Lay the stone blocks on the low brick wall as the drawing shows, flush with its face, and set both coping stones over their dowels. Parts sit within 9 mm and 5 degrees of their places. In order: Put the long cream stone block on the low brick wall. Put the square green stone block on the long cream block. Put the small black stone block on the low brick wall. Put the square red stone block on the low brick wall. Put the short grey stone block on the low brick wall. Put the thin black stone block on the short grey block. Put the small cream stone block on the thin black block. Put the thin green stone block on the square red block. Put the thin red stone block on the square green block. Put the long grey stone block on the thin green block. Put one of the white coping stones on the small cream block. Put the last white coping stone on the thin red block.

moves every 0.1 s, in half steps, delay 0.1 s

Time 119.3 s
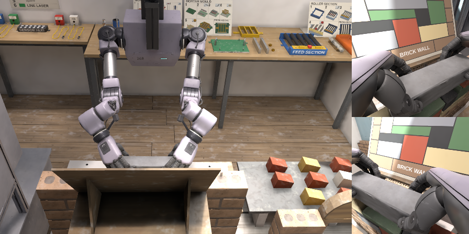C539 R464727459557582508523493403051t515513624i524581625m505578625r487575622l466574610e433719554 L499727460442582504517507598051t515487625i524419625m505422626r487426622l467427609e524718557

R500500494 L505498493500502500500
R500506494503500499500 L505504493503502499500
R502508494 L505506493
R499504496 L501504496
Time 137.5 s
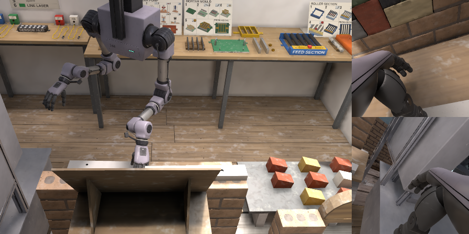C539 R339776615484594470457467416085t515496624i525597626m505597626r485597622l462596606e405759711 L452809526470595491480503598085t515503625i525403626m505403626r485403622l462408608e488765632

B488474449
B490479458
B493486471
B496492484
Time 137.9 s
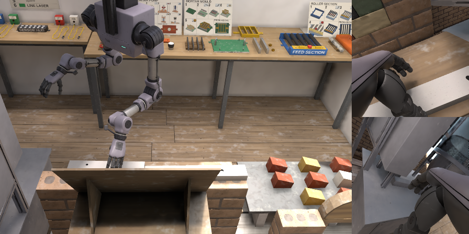C539 R325776642480594473444467424085t515496624i525597626m505597626r485597622l462596606e405759727 L423809537469595496496503600085t515503625i525403626m505403626r485403622l462408608e475765636

hold
hold
hold
hold
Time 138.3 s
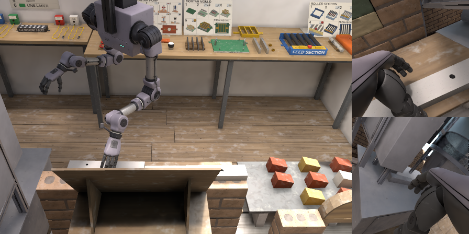C539 R324776647479594474442467426085t515496624i525597626m505597626r485597622l462596606e406759729 L418809539469595496499503600085t515503625i525403626m505403626r485403622l462408608e473765637

hold
hold
hold
L503516499m500501500r500501500l501503501
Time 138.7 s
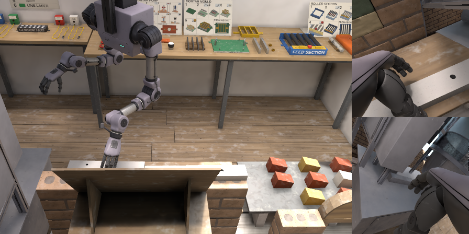C539 R324776647479594474442467426085t515496624i525597626m505597626r485597622l462596606e406759729 L418809539469595496499503600085t515503625i525403626m505403626r485403622l462408608e473765637

L505532498t500496500i500504500m500505500r500505500l501506502
L507542498500498500500t500493500i499507500m500508500r501508500l502508501
L504540499t500490500i499510500m500510500r501510500l502508500
L502532501t500490500i499510500m500511500r501511500l502508499
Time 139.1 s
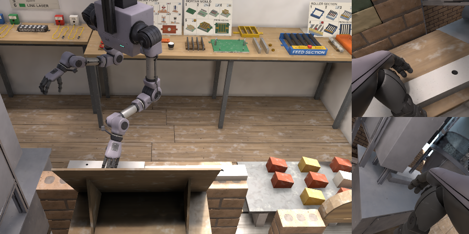C539 R324776647479594474442467426085t515496624i525597626m505597626r485597622l462596606e406759729 L419814539469595496498503600077t515500625i525407626m505407626r485407622l464415610e473765636

L500518500t500490500i499510500m500511500r501511500l500499499
L500508500t500491500i499510500m500511500r501511500l498492499
Lt500491500i499510500m500511500r501511500
Lt500503500m500500499r500500499
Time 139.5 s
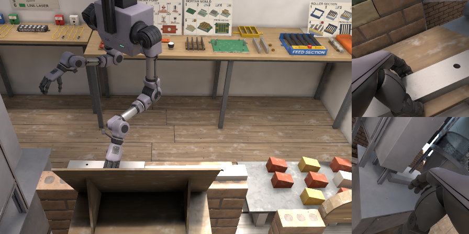C539 R324776647479594474442467426085t515496624i525597626m505597626r485597622l462596606e406759729 L419819538469595496498503600054t515489625i524420626m505420626r486420622l464417610e473765636

Lt500489499i500505499m500503499r500502499l500501500
L501502504t502473495i499510498m500505498r500503499
Lt503462491i499516496m500509498l500502501
Lt503465491i499518496m500510497l500502500
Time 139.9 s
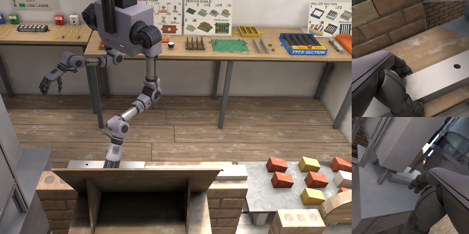C539 R324776647479594474442467426085t515496624i525597626m505597626r485597622l462596606e406759729 L419819538469595496498503600051t515488625i523422626m505421625r486421621l464414609e473765636

Lt503464490i498521495m500514497r500505499l500501500
hold
L500498500l499500500
L501488498l500501500
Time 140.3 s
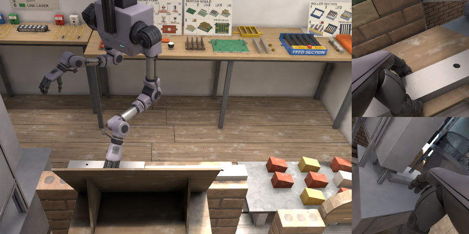C539 R324776647479594474442467426085t515496624i525597626m505597626r485597622l462596606e406759729 L419819538469595496498503600050t515487624i523422625m505421625r486421621l464415610e473765636

L501472496
L501448485
L501424468
L501398449
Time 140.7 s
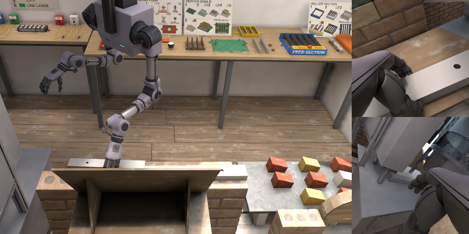C539 R324776648479594474442467426085t515496624i525597626m505597626r485597622l462596606e406759729 L420814538469595497498502600050t514487624i523422625m505422626r486421621l464416610e474765635

L502390441
L503390437
L504394436
L504396436500498500500
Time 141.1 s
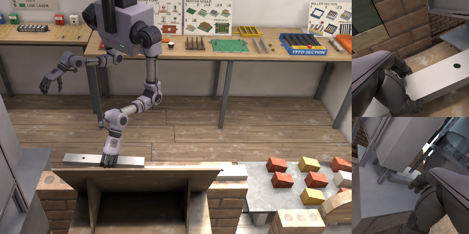C539 R324776647479594474442467426085t515496624i525597626m505597626r485597622l462596606e406759729 L420795527469595496498503600050t514487624i523422625m505422626r486421621l464416610e475765625

L504394436t505463490i498520496r500505500l500501500
L503396437
L503394437
L503394437
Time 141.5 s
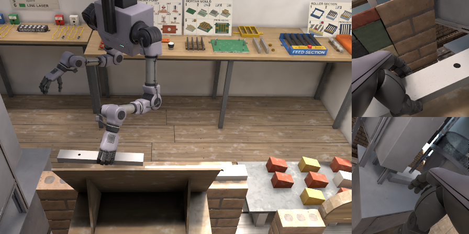C539 R324776647479594474442467426085t515496624i525597626m505597626r485597622l462596606e406759729 L421776515469595496497503600050t514487624i523422625m505422626r486421622l464417610e474761609

L503396437
L503396437
L504396436
L503398433
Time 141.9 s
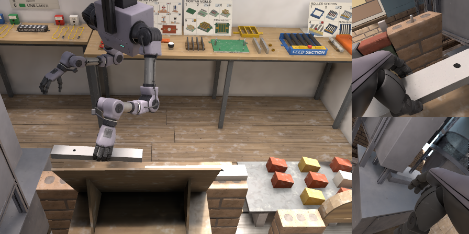C539 R324776647479594474442467426085t515496624i525597626m505597626r485597622l462596606e406759729 L421757503469595497497503600050t514487624i523422625m505422626r486421622l464417610e472754593

L502400430498498499500t506463490l500501500
L500402428
L499404425
L500410417
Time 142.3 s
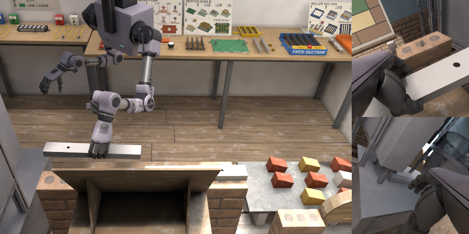C539 R324776648479594474442467426085t515496624i525597626m505597626r485597622l462596606e406759729 L421739489469595496496503600050t516487625i523422626m505422626r486422622l465418610e466742577

L501418413
L507434409
L512448407
L520474414
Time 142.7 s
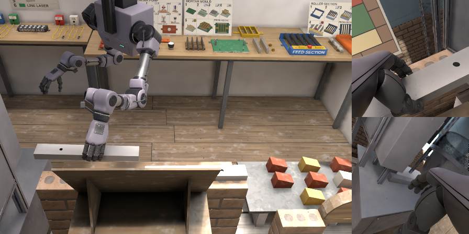C539 R324776648479594474442467426085t515496624i525597626m505597626r485597622l462596606e406759729 L422726472469595497496502600050t516487625i523422626m505422626r486422622l465418610e458726565

L522492427
L522504446498498499500
L516504461
L510498478
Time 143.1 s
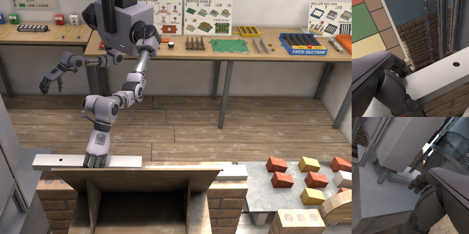C539 R324776648479594474442467426085t515496624i525597626m505597626r485597622l462596606e406759729 L426727459469595497496502600050t516487625i523422626m505422626r486422622l465418610e456713559

hold
hold
hold
L499492496499502497500
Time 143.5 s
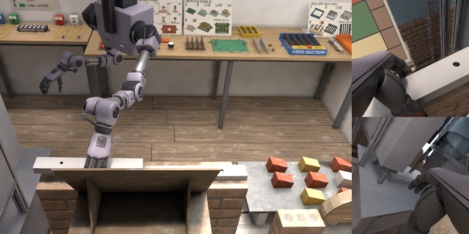C539 R324776648479594474442467426085t515496624i525597626m505597626r485597622l462596606e406759729 L426727457469595496495503600050t516487625i523422626m505422626r486422622l465418610e456712558

L503496492500502494500t503463490r500505499
L503500492500502494500
L503500492499502496500
L501502496
